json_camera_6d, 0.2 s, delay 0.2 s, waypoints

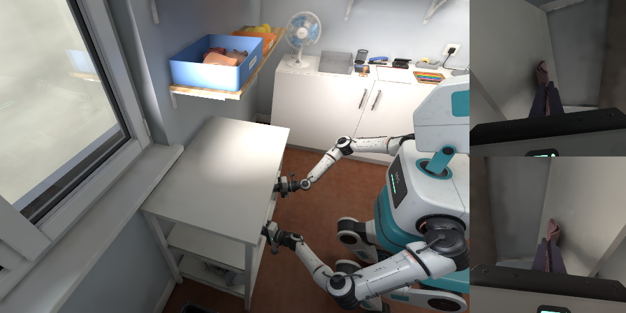R 140 194 1334, -96 15 25, 28 74 62, 7. L 63 344 1167, -80 -14 58, -24 -81 -53, 7. Base. Camera 1545, -2 -75 -66
{"right": {"position": [0.140, 0.194, 1.334], "rotation": [0.092, -0.658, 0.747, 0.279, 0.737, 0.615], "gripper": 0.007}, "left": {"position": [0.063, 0.344, 1.167], "rotation": [-0.544, 0.568, -0.617, -0.243, -0.811, -0.532], "gripper": 0.007}, "base": [0.000, 0.000, 0.000]}

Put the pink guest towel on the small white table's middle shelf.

{"right": {"position": [0.142, 0.198, 1.336], "rotation": [0.092, -0.659, 0.747, 0.280, 0.737, 0.615], "gripper": 0.005}, "left": {"position": [0.066, 0.348, 1.170], "rotation": [-0.544, 0.569, -0.617, -0.248, -0.812, -0.529], "gripper": 0.004}, "base": [0.000, 0.000, 0.000]}
